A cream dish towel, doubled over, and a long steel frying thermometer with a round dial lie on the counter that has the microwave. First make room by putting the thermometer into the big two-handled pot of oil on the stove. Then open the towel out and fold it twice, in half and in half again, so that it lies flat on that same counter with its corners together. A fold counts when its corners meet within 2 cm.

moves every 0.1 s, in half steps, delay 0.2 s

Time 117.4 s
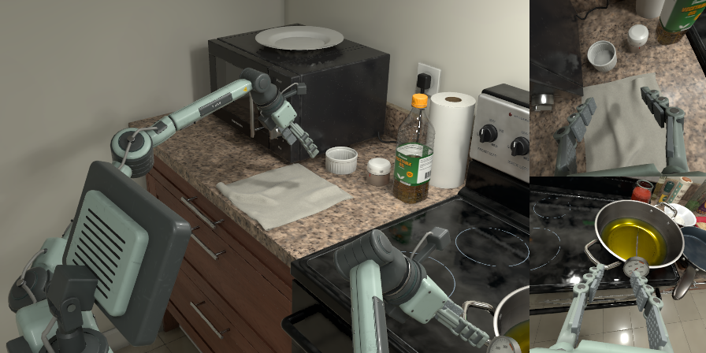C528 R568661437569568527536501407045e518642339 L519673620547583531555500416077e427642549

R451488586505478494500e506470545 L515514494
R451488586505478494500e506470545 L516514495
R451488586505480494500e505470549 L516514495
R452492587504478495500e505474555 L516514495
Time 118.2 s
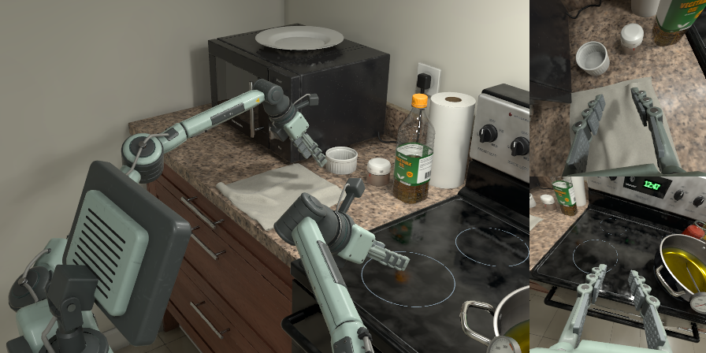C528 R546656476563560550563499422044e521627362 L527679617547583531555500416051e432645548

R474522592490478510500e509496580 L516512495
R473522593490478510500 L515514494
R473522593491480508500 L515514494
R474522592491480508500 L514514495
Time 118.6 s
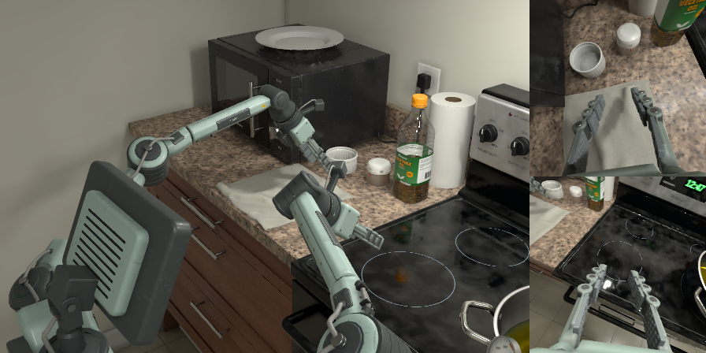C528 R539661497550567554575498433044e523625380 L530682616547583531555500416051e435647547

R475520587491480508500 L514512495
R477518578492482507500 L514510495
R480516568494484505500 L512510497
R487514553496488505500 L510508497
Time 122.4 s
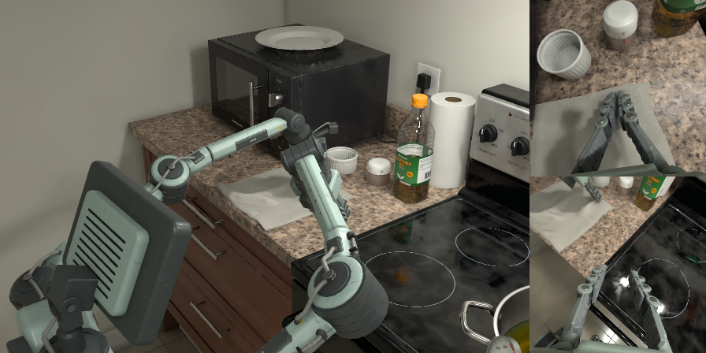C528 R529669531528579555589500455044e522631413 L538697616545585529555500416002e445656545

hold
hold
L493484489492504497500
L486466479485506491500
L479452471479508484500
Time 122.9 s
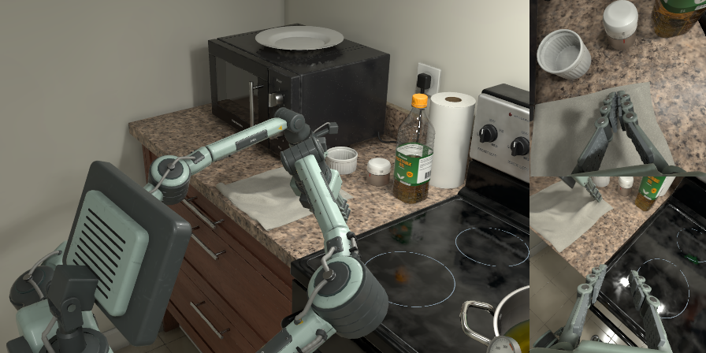C528 R529669531528579555589500455044e522631413 L538697616545585529555500416002e445656545

L477450464475512483500
L478458453475516483500
L484472439475518486500
L487482429475522486500
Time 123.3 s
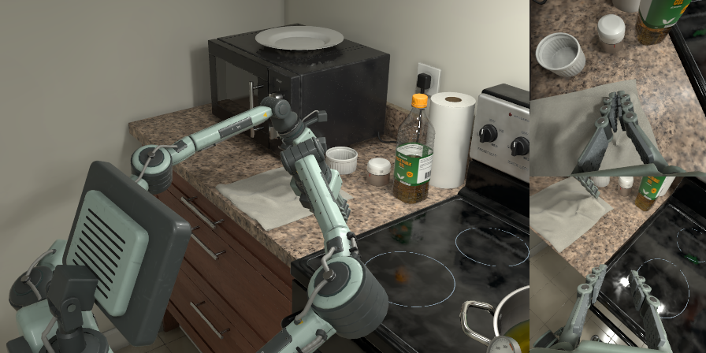C528 R529669531528579555589500455044e522631413 L534688610554583514549483414001e434652550

L491494424477524487500
L491512437480520490500
L491532453483518492500e471522515
Re497494498 L491548483489512494500
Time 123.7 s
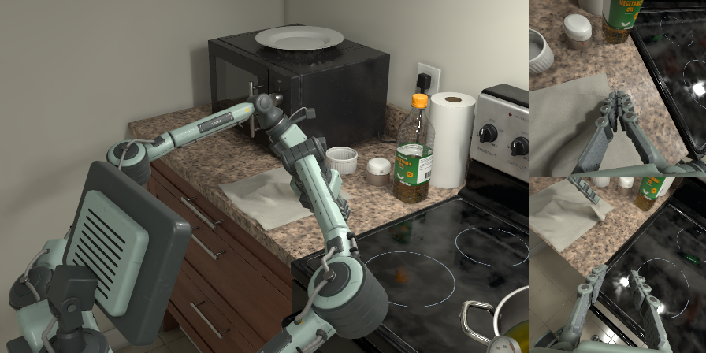C528 R529669531528579555589500455044e522631413 L531684595563577491533463413001e421652555

L492556507
L495546513
L497534510
L498516506
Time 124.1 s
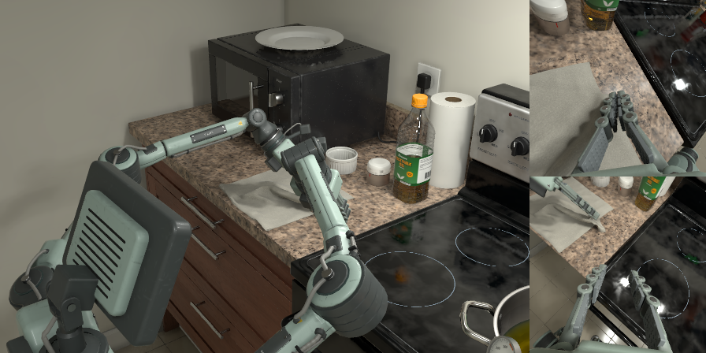C528 R529669531528579555589500455044e522630413 L529693590565573480523455414001e416657558

L498506503
hold
hold
L500500500500500500528
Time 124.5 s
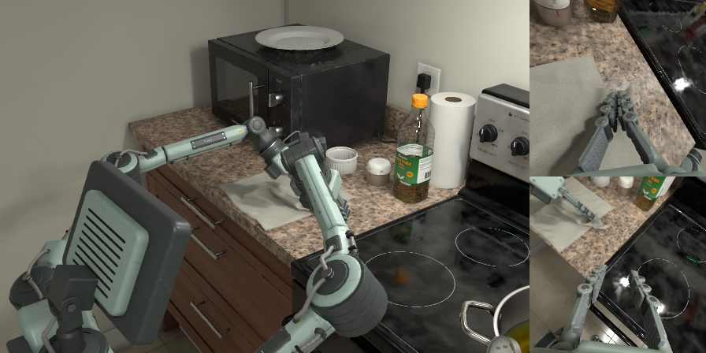C528 R529669531528579555589500455044e522630413 L528697591565573480523455414001e416659559

hold
hold
hold
hold
hold
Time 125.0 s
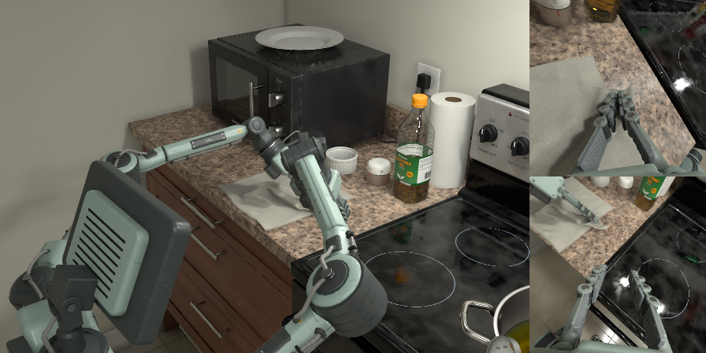C528 R529669531528579555589500455044e522630413 L528697592565573480524455414005e416659559

hold
hold
R505508519 L498490503500500500520
R511518541 L495476509
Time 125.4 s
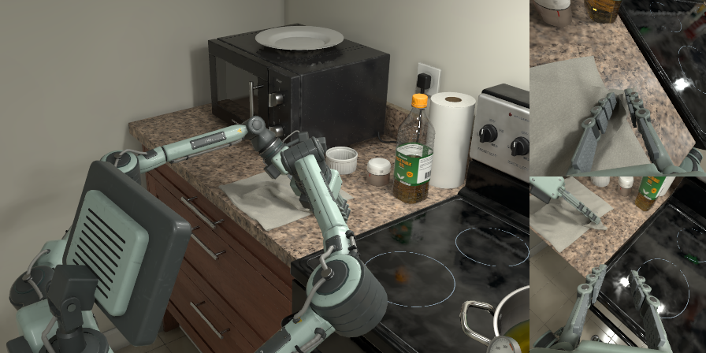C528 R529669531528579555589500455044e522630413 L528697592566573480523455414028e416659559

R513526558 L492466514
R516528568 L492460517
R515532578503498500500 L494456521503498502500
R518534585504498498500 L501458528508494503500
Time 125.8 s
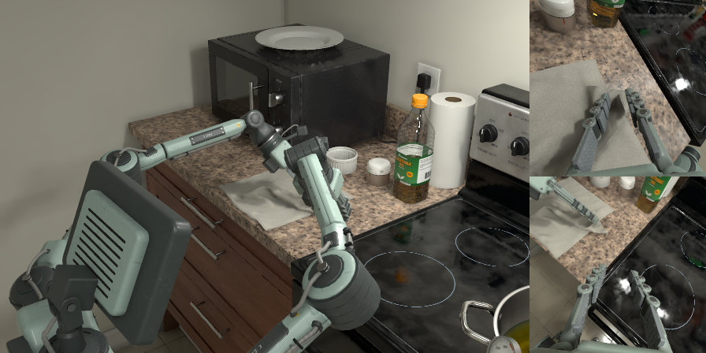C528 R531672539527579554589500455044e520633421 L527693593566573480524455414033e416658558

R519532580509496495500 L519472540518486509500
R516530574513494493500 L538490552529478512500
R517526566515494494500 L547496554533476513500
R513524561515494494500 L544498554533476513500
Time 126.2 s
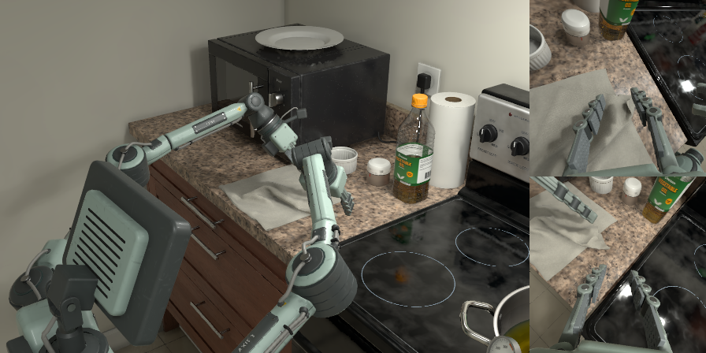C528 R534679554527578556590500456044e516642437 L527685599565575486528460413050e423654555

R511520554512494494500 L540500549531478512500
R511516544509496495500 L536500541527482511500
R509512535509496495500 L527500531521486509500
R508510526508496496500 L515502517514490505500e555520462
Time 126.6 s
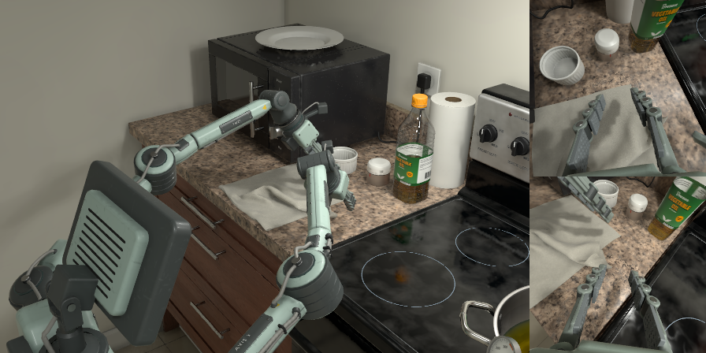C528 R537685569527572564592500461044e512651446 L536684610557581514545484412050e440652546

R503504515 Le522510484
hold
hold
hold
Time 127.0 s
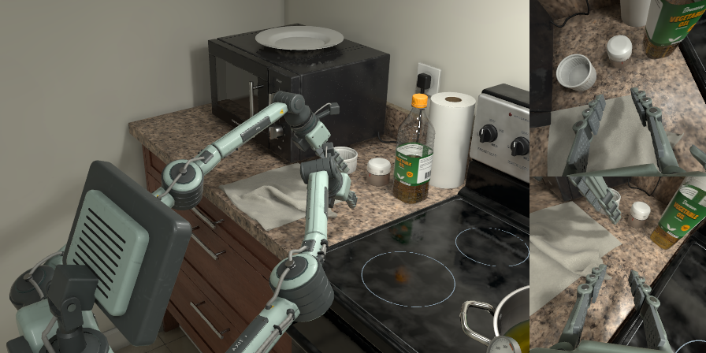C528 R539687576527567569593500463044e509655450 L540684616550581530554498416050e453656538

R491518511500500500482
R481536521
R481546521
R490544513
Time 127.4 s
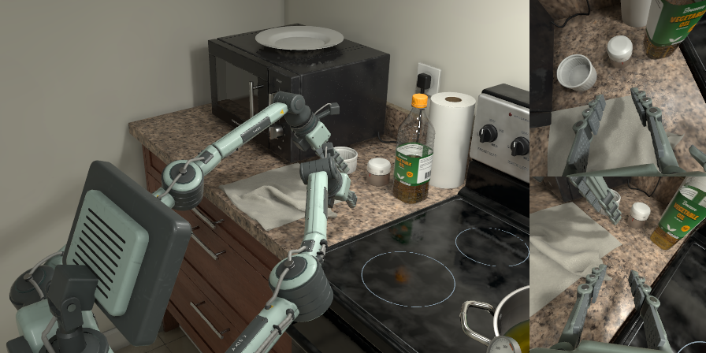C528 R539688576527567569593500463044e509656451 L540684616550581530554498416050e453656538

R495536506503500500500
R496528502
R500514500
R500514500497500500500
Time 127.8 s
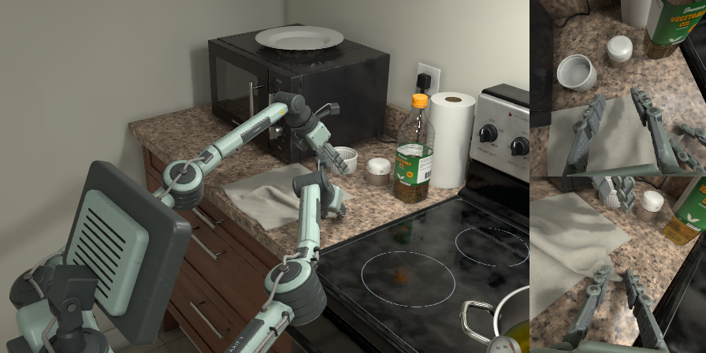C528 R536698580527567569593500463026e508660453 L541684616550581530554498416050e453656538

hold
hold
R500514500497500500490
R500514500497500500490
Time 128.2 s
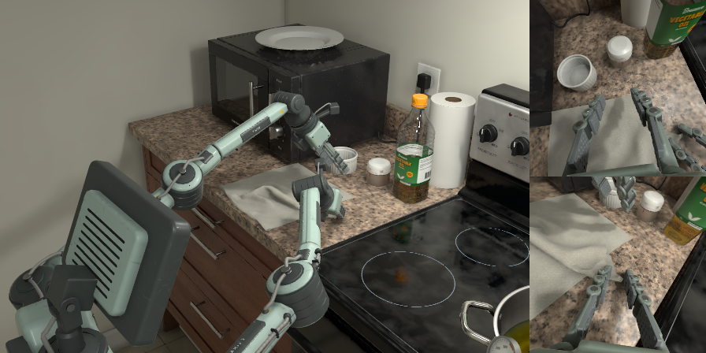C528 R536698580528566570593501463026e508660453 L540684616550581530554498416050e453656538

R501514498496500499490
R501514498496500499490
R503514500496500499492
R504514498497500500493
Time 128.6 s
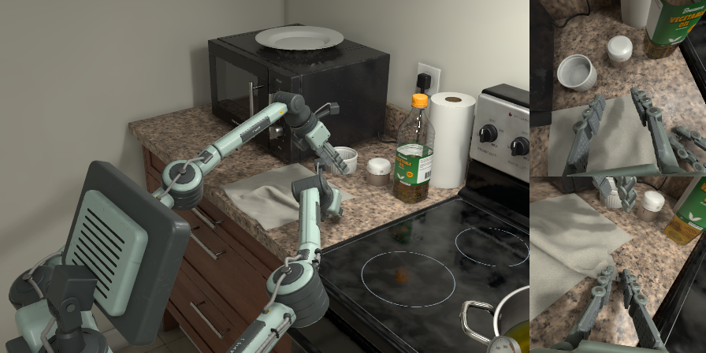C528 R535698580527565570593501463015e508660453 L540684616550581530554498416050e453656538

R503512500497500500495
R504512498
hold
hold
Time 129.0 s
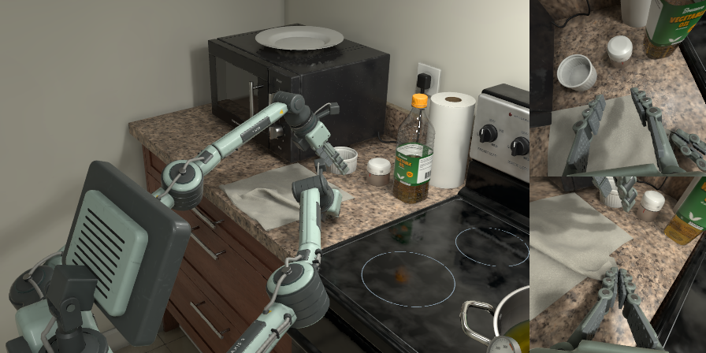C528 R535698580527566570593501463002e508661453 L540684616550581530554498416050e453656538

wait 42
R497508488 L511508493501500498476
R490504474 L516516482502500497500
R485498463 L518522476504498495500
R480492454 L522528469504498495500e461478518
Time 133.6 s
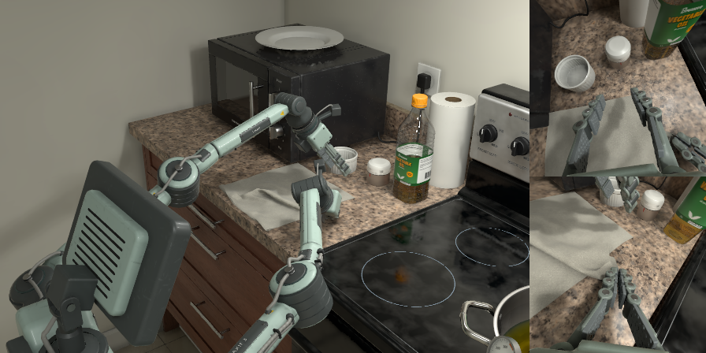C528 R535698578528566570593500463002e510660451 L542685615550581531554498416050e451655540

R481486450 L528534464504500495500e478484508
R481484450e519456456 L525534464505500496500e483498509
R484486459 L518532474504500495500e486504512
R490492474 L512534484e491508508
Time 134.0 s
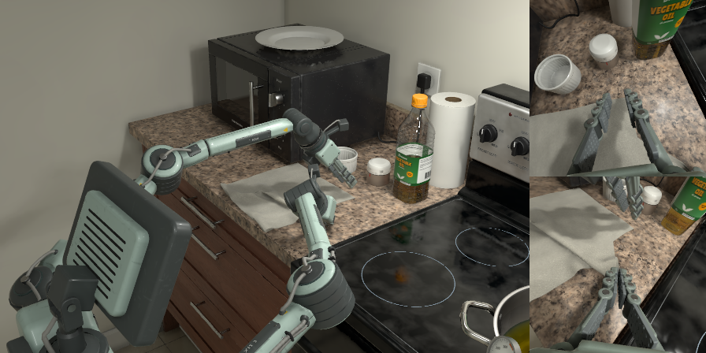C528 R531696568528566570593500463002e516652442 L547692607553578534555500416026e441650545

R496496489 L506532492e498508506
L502526497500500500500e498508506
L500516500
R500500500
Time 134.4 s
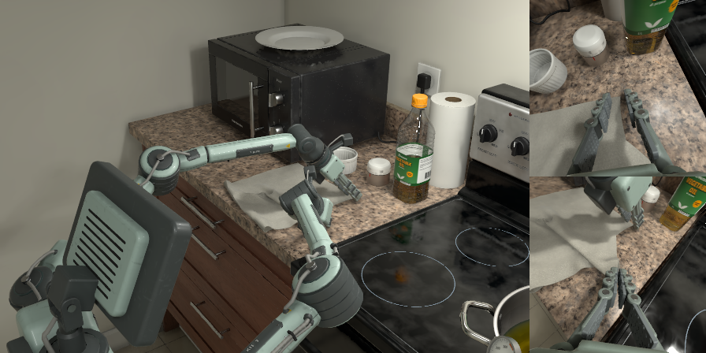C528 R529695564527566570593500463002e518646436 L550698604554577535555500416026e439652546

hold
hold
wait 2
R502502501
hold
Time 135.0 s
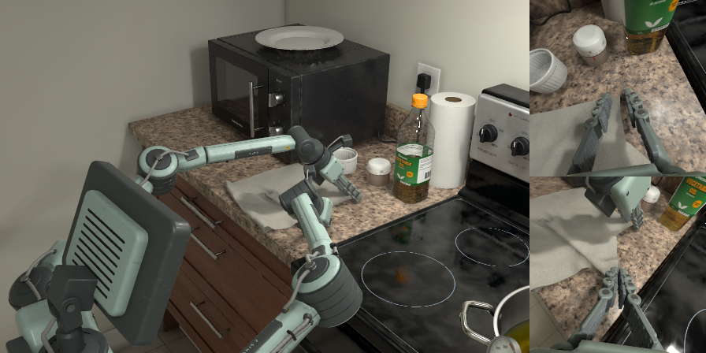C528 R528695563527566570593500463002e518646436 L549698604555576536555500416026e439652547

hold
R502502501 L501512498499500502474
hold
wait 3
L501512498
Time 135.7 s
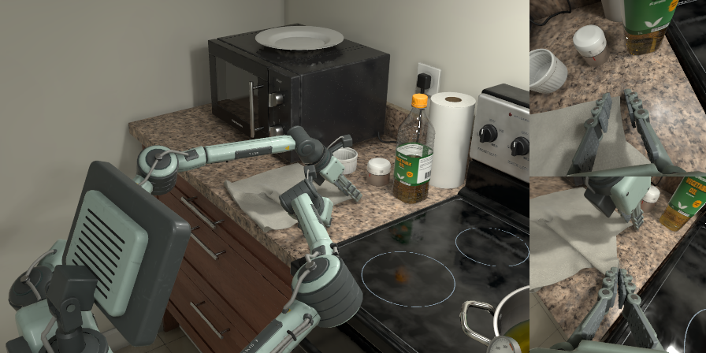C528 R529695563527566570593500463002e518646436 L549698604554576536555500417026e439652547

hold
hold
hold
hold
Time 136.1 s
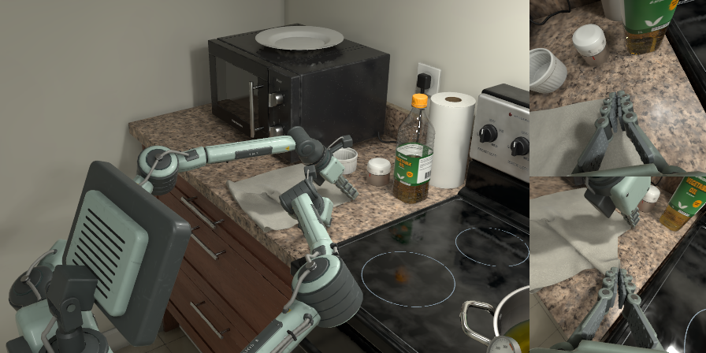C528 R529695563527566570593500463002e518646436 L550699604554576536555500417001e439652547

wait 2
R497478498 L494486498
R492452494 L488460496
R489432491 L476430499500498500500
R492426491500502500500 L462420503501496498500
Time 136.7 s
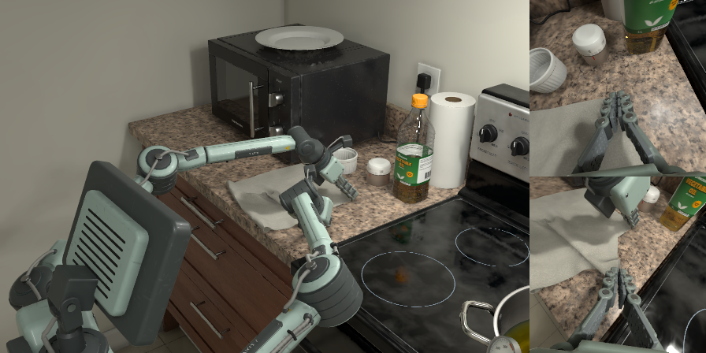C528 R528693563527567569593500463002e518645436 L549698604554576536555500416001e438651547

R498434493 L445424518502494497500
R502442497500502500500 L432432528502490497500e436474516
R505446496501502498500 L426434533504488495500
R505448496501502498500 L425436535504490495500
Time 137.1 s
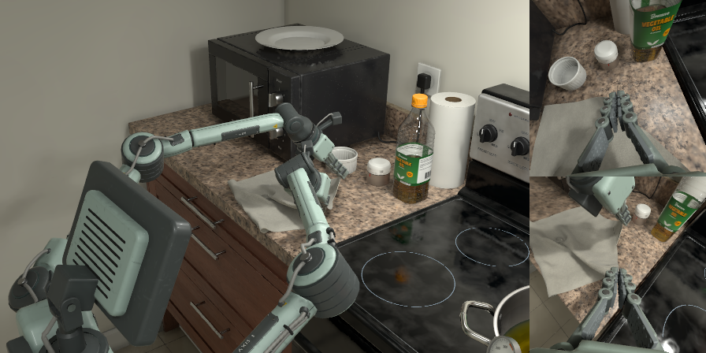C528 R527678561528566569593500462002e516640434 L541682605554575538557500418001e430643548

R506450495503502500500 L423436534504490495500
R508452496503502500500 L422440535502488497500
R508450496501504498500 L423438537502488497500
R505450496 L423438537505488496500e449498506
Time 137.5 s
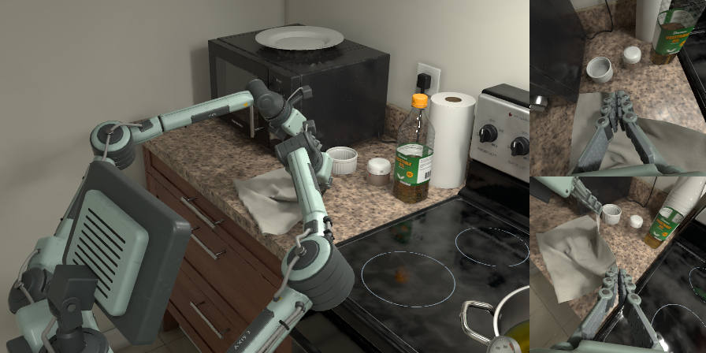C528 R528667561529566569592500461002e514636433 L526669612554572544563500423001e414638551

R505450496501502498500 L423438534505488496500
R507450498503502500500 L425438535504488495500
R508450496503502500500 L423436537504488495500
R510450497503502500500 L422440541506488495500
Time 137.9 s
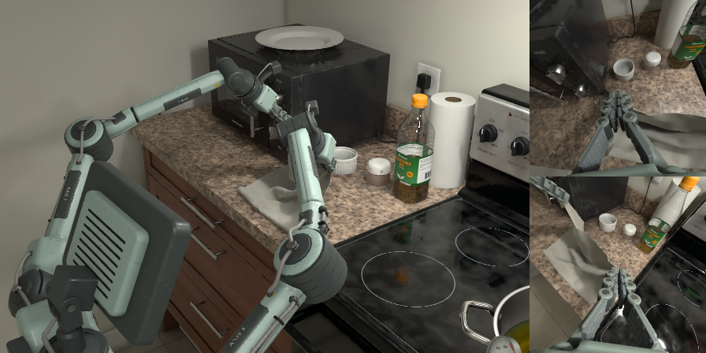C528 R530655560531565569591500459002e511633434 L506653621551568552571501430001e402637552

R512452501504504498500 L429446551509486495500
R515456507506504495500 L436454566512484491500
R523460513511504493500 L444464581516482489500
R526462515513504493500 L451472589519482489500
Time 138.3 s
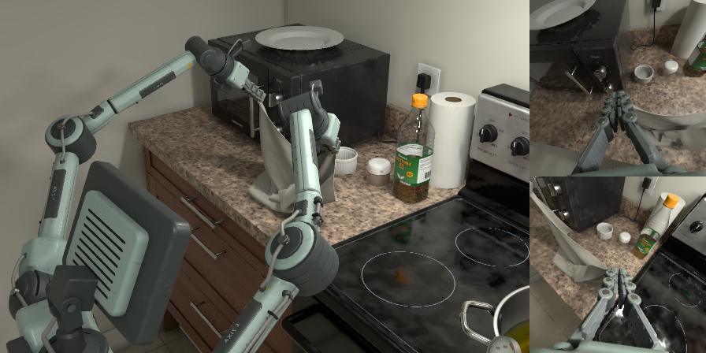C528 R532643559533563570590500457002e508631435 L489640630549563560577501437001e394636552

R526464515513504493500 L456476592521480489500
R528464517515504494500 L455478597523480487500
R526466518515504494500 L458480596523480487500
R530470521513504493500 L463482593523482487500
